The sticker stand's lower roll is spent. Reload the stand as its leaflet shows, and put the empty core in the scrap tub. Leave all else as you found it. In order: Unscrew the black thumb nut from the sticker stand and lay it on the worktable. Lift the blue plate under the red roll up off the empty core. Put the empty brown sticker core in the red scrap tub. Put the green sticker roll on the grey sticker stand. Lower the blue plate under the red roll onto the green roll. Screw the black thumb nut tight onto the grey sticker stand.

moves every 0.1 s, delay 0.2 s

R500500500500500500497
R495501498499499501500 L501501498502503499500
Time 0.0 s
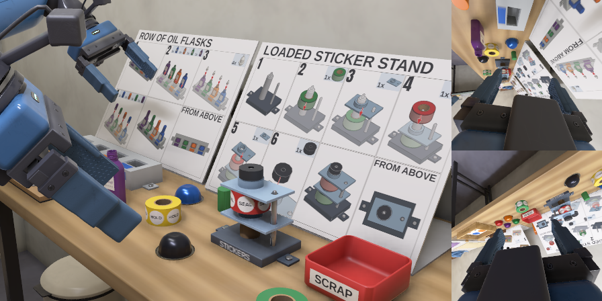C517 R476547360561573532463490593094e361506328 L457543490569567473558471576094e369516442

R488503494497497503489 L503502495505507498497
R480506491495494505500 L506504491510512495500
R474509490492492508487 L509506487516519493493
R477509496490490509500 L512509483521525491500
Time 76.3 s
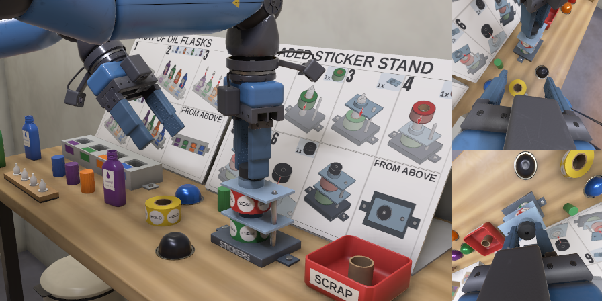C517 R509562423501600500461500592034e447495373 L476554439559574469455500411074e364516436

R499500500501558501500
R499499500501558501500
R499499501501558500500
R500499501500558500500
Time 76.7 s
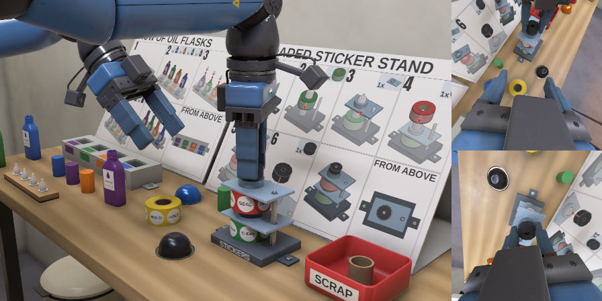C517 R509563423500600500539500592034e448495373 L476554439559574469455500411074e364516436

R500499501501558500500
R500499501501558500500
R500499500500558500500
R500500500500558500500
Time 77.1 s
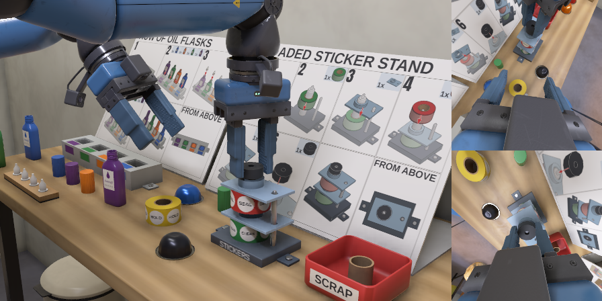C517 R509563423500600500596500528034e448495373 L476554439559574469455500411074e364516436

R500500500501558500500
R500500501501558500500
R500500501500558500500
R500500501500558500500
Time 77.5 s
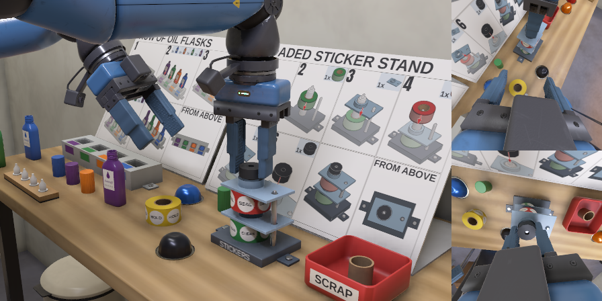C517 R509563423500600500582500443034e448495373 L476554439559574469455500411074e364516436

R500500501501558500500
R500500500501558500500
R500500500500558500500
R500500500500558500500
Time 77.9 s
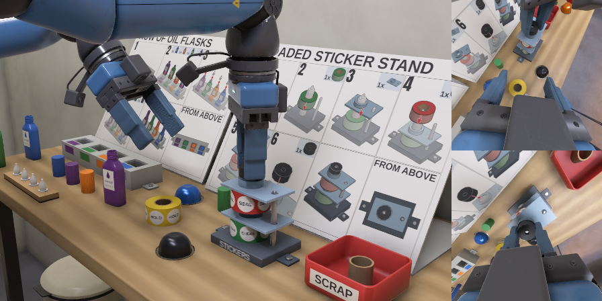C517 R509563423500600500508500400034e448495373 L476554439559574469455500411074e364516436

R500500501501558500500
R500500501501558500500
R500499500501558500500
R500499500501558500500
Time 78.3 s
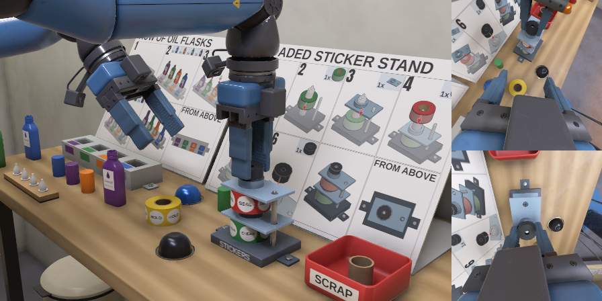C517 R509563423500600500428500431034e448494373 L476554439559574469455500411074e364516436

R500499500500558500500
R500499500500558500500
R500499500500554500514
R500499500500533500509
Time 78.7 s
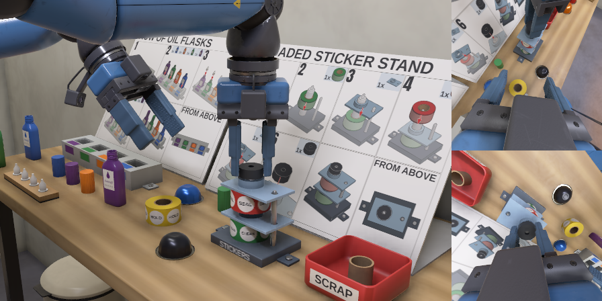C517 R509563423500600500401500512034e448494373 L476554439559574469455500411074e364516436

R500499500500511499500
R500499500500502500500
hold
hold
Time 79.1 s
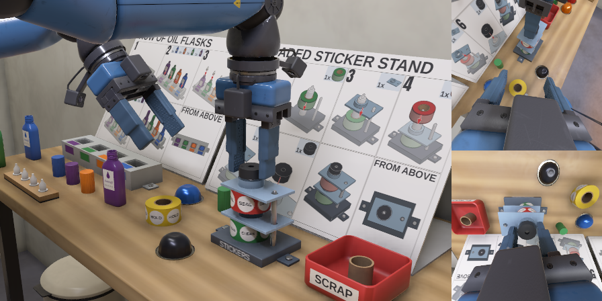C517 R509563423501600500420500560048e448495373 L476554439559574469455500411074e364516436

hold
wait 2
R500500500500475499500
R500500500500451499500
R499500500500443500500
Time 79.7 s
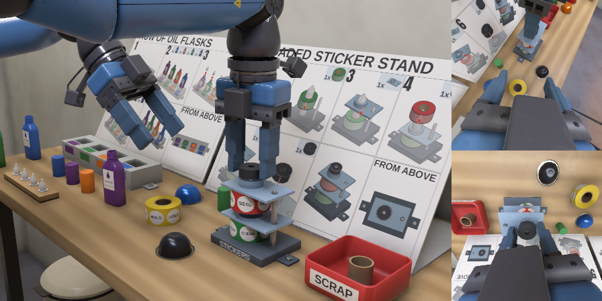C517 R509563423500600500420500560043e448494373 L476554439559574469455500411074e364516436

R499499500500442500500
R500500500500442500500
R500500500500442500500
R500499500500442500500
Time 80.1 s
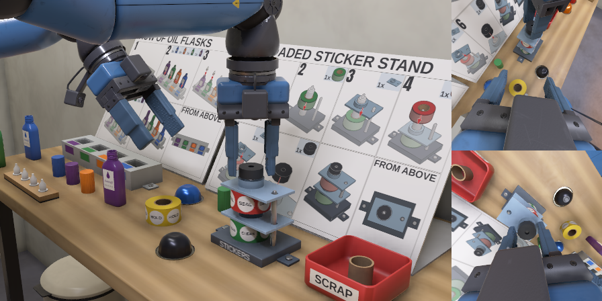C517 R509563423500600500401501483043e447495373 L476554439559574469455500411074e364516436

R500499500499442500500
R500500500499442500500
R499500500500442500500
R499500499500442500500
